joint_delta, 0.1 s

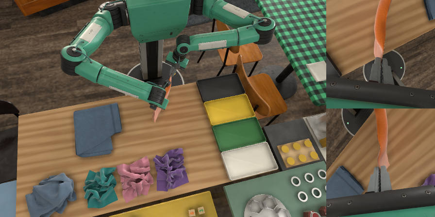R joints 110 30 -113 96 -58 81 -85, 551 -117 244, -28 7 -96, 60 79 -11, 3. L joints 106 28 -100 133 -93 67 70, 390 12 242, 13 -24 -96, -60 -79 12, 3. Torso joints 655. Base. Camera 1034 -239 1293, -39 13 -91, 25 97 3

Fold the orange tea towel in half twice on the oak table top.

R517527481544508473583501 L489538502516519484394501 T503 B500500500
